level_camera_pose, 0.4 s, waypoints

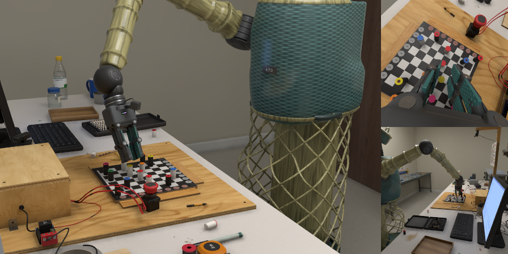R -166 480 1322, 32 87 -38, -76 0 -65, 25. Camera 562, 0 29 96, 100 -1 0
R458620581532587462424500435025

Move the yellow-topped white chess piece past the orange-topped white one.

R458625581
